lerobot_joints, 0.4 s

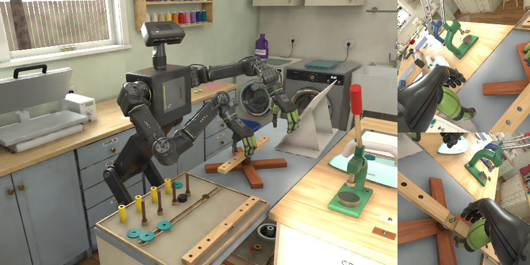R joints 57 20 -49 109 29 -108 51, 507 -78 88, -2 -5 -100, 100 3 -2, 46, tips 15 16 124, 21 77 125, 4 78 125, -12 78 122, -27 80 110. L joints 103 31 -96 85 78 -61 39, 601 93 154, 0 0 -100, -94 35 0, 65, tips 15 -7 125, 21 -86 125, 4 -86 126, -12 -87 122, -27 -89 109. Torso joints 403. Base. Camera 1088 -1209 663, -54 76 -36, 82 57 -2
{"right_j1.pos": 57.3, "right_j2.pos": 19.9, "right_j3.pos": -48.5, "right_j4.pos": 109.2, "right_j5.pos": 29.4, "right_j6.pos": -107.6, "right_j7.pos": 50.9, "right_grip.pos": 48, "right_thumb_x.pos": 15.0, "right_thumb_y.pos": 15.8, "right_thumb_z.pos": 124.2, "right_index_x.pos": 21.2, "right_index_y.pos": 76.9, "right_index_z.pos": 125.5, "right_middle_x.pos": 3.7, "right_middle_y.pos": 77.6, "right_middle_z.pos": 125.4, "right_ring_x.pos": -12.3, "right_ring_y.pos": 77.6, "right_ring_z.pos": 121.6, "right_little_x.pos": -27.2, "right_little_y.pos": 80.1, "right_little_z.pos": 109.6, "left_j1.pos": 102.6, "left_j2.pos": 31.2, "left_j3.pos": -96.1, "left_j4.pos": 85.4, "left_j5.pos": 78.2, "left_j6.pos": -61.1, "left_j7.pos": 39.1, "left_grip.pos": 67, "left_thumb_x.pos": 15.2, "left_thumb_y.pos": -6.7, "left_thumb_z.pos": 124.6, "left_index_x.pos": 21.2, "left_index_y.pos": -86.4, "left_index_z.pos": 125.5, "left_middle_x.pos": 4.1, "left_middle_y.pos": -86.2, "left_middle_z.pos": 125.5, "left_ring_x.pos": -12.4, "left_ring_y.pos": -86.6, "left_ring_z.pos": 121.6, "left_little_x.pos": -27.4, "left_little_y.pos": -89.1, "left_little_z.pos": 109.2, "t1.pos": 403.1, "forward.pos": 0.0, "left.pos": 0.0, "turn_left.pos": 0.0}

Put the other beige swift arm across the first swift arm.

{"right_j1.pos": 58.4, "right_j2.pos": 24.2, "right_j3.pos": -42.4, "right_j4.pos": 109.8, "right_j5.pos": 33.7, "right_j6.pos": -107.1, "right_j7.pos": 48.1, "right_grip.pos": 49, "right_thumb_x.pos": 15.2, "right_thumb_y.pos": 15.3, "right_thumb_z.pos": 124.3, "right_index_x.pos": 21.2, "right_index_y.pos": 77.2, "right_index_z.pos": 125.3, "right_middle_x.pos": 3.8, "right_middle_y.pos": 78.4, "right_middle_z.pos": 125.1, "right_ring_x.pos": -12.3, "right_ring_y.pos": 78.1, "right_ring_z.pos": 121.5, "right_little_x.pos": -27.1, "right_little_y.pos": 80.0, "right_little_z.pos": 109.6, "left_j1.pos": 102.6, "left_j2.pos": 31.2, "left_j3.pos": -96.1, "left_j4.pos": 85.4, "left_j5.pos": 78.2, "left_j6.pos": -61.1, "left_j7.pos": 39.1, "left_grip.pos": 68, "left_thumb_x.pos": 15.3, "left_thumb_y.pos": -6.2, "left_thumb_z.pos": 124.7, "left_index_x.pos": 21.2, "left_index_y.pos": -86.9, "left_index_z.pos": 125.6, "left_middle_x.pos": 4.2, "left_middle_y.pos": -86.8, "left_middle_z.pos": 124.9, "left_ring_x.pos": -12.4, "left_ring_y.pos": -86.8, "left_ring_z.pos": 121.6, "left_little_x.pos": -28.0, "left_little_y.pos": -89.6, "left_little_z.pos": 108.9, "t1.pos": 403.1, "forward.pos": 0.0, "left.pos": 0.0, "turn_left.pos": 0.0}
